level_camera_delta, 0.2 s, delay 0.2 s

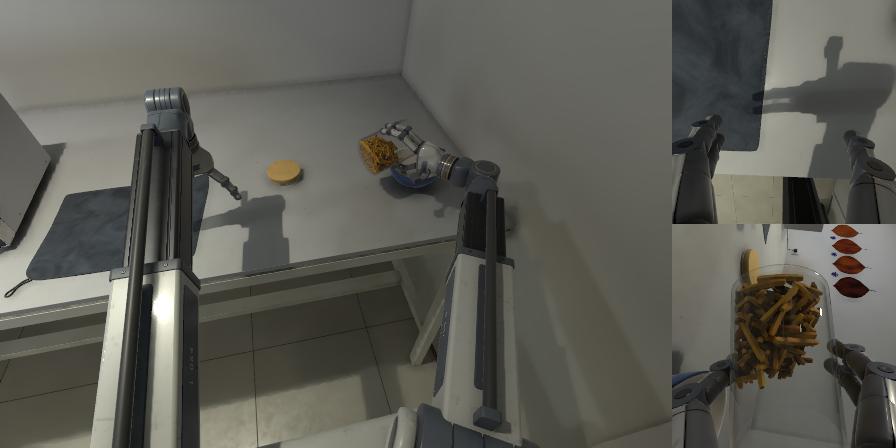R 138 516 733, -78 8 62, -17 -98 -8, 90, tips 0 -54 145, 12 55 147, -12 52 147. L -317 569 591, 0 100 0, 98 0 21, 126, tips 0 75 145, 12 -74 147, -12 -74 147. Camera 666, 0 74 67, 100 0 0

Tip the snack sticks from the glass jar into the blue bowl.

R502499500497500506485t500532497i500476499m500478499 L500500500500500500500
